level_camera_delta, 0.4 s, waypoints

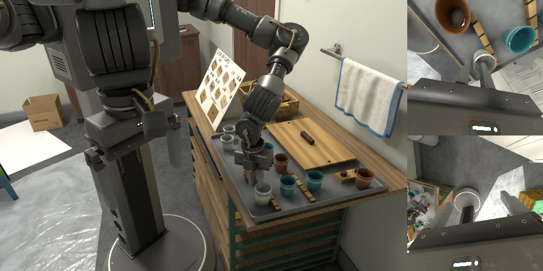R -108 287 347, 0 100 0, -70 0 -72, 110. L 125 636 721, 9 99 -5, 85 -10 -51, 21. Base. Camera 718, -3 53 85, 100 7 0

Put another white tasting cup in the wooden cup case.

R500500500 L500512500500500500500 B500500500
